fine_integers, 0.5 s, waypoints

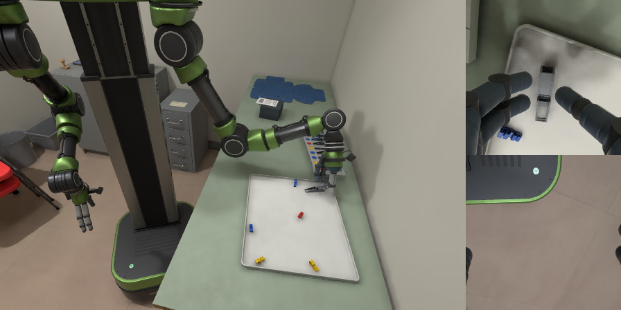R 116 -214 652, 15 3 -99, 98 9 15, 126, tips 0 -75 146, 12 74 147, -12 74 147. L 341 677 866, -5 1 -100, 99 -14 -5, 21, tips 0 19 145, 12 -18 147, -12 -19 147. Base. Camera 860 175 1476, -76 22 -62, 25 97 3
11622,-21408,65232,20556,22512,1894,12610,0,-7497,14554,1151,7375,14669,-1152,7375,14669,34064,67725,86620,-23424,-20336,469,2084,0,1944,14533,1151,-1832,14704,-1151,-1869,14675,0,0,0

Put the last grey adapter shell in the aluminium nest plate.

11618,-21420,65224,20557,22512,1906,12610,0,-7483,14560,1152,7360,14675,-1151,7360,14675,34137,67794,84386,-23546,-20312,548,2055,0,1974,14541,1152,-1818,14709,-1152,-1870,14688,10,-6,-1
